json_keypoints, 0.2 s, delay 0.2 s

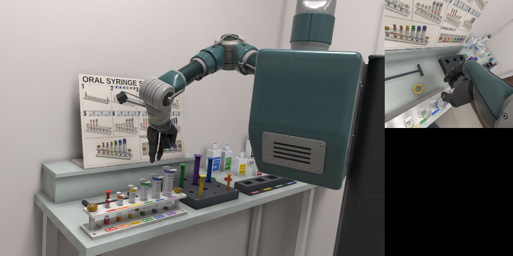R 476 -110 175, 4 0 -100, 37 -93 1, 23, tips 15 28 125, 24 66 125, 6 66 125, -10 40 66, -21 39 59. Base. Camera -87 645 411, 50 -85 -15, -85 -52 10
{"arm": {"points": [471.4, -110.3, 294.7, 468.6, -89.8, 174.6, 484.4, -130.0, 175.1], "thumb": [14.9, 27.6, 124.6], "index": [23.9, 65.8, 125.4], "middle": [6.1, 65.9, 125.3], "ring": [-9.8, 40.5, 66.2], "little": [-21.2, 38.5, 59.2]}, "base": [0.0, 0.0, 0.000]}

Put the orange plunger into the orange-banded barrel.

{"arm": {"points": [450.8, -202.9, 299.1, 440.6, -185.1, 178.8, 467.9, -218.9, 179.4], "thumb": [15.5, 27.9, 124.6], "index": [23.8, 65.2, 125.4], "middle": [6.1, 65.2, 125.3], "ring": [-9.9, 40.3, 65.6], "little": [-20.7, 38.6, 58.9]}, "base": [0.1, 0.1, 0.000]}
